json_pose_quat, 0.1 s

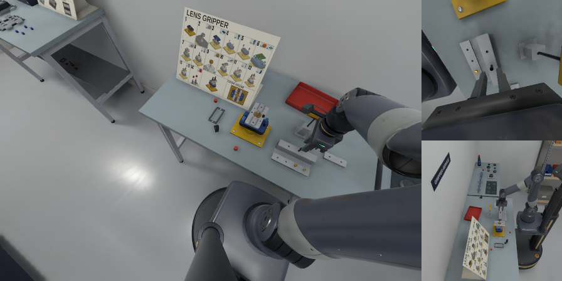R 371 -1 92, 0 0 -100, 100 0 0, 24. Base. Head 30 64. Camera -6 184 611, 38 22 -90, 50 -87 0
{"arm": {"position": [0.371, -0.001, 0.092], "rotation": [0.000, -0.706, -0.708, -0.001], "gripper": 0.024}, "base": [0.000, 0.000, 0.000], "head": [0.525, 1.118]}

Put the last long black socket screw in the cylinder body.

{"arm": {"position": [0.370, 0.000, 0.083]}, "head": [0.523, 1.117]}
